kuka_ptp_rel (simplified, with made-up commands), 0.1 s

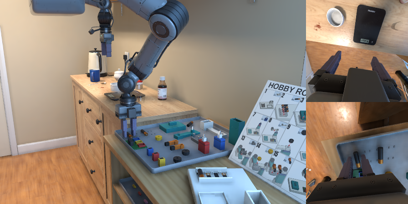R joints 54 35 -119 107 -45 -41 -119, 224 -166 22, 1 1 -100, 100 2 1, 27. L joints 5 92 -21 119 -75 -6 117, 319 473 283, 0 0 -100, 0 -100 0, 94. Torso joints 739. Base. Camera -132 -1178 441, 40 88 -26, 91 -42 0

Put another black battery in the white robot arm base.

R: PTP_REL {A1 0.00, A2 -0.04, A3 0.02, A4 -0.05, A5 -0.04, A6 0.02, A7 0.02}
R: GRIP(0.5)
